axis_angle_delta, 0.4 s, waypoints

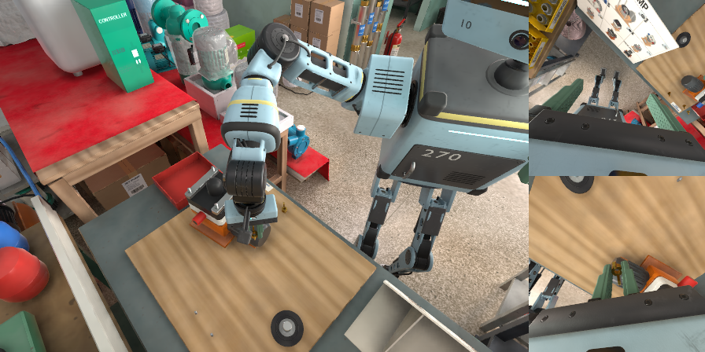R 455 -494 171, -1 0 -100, 41 -91 0, 17. L 432 -20 480, 0 0 -100, 0 -100 0, 110. Base. Camera 782 -348 772, -64 -22 -74, -28 96 -3

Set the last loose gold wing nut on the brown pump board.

right position: 3.1 8.0 -8.0; rotation: 0.01 -0.05 -1.00 3.7; gripper: 0.0
left position: 0.0 0.0 0.0
base: 0.0 0.0 0.0
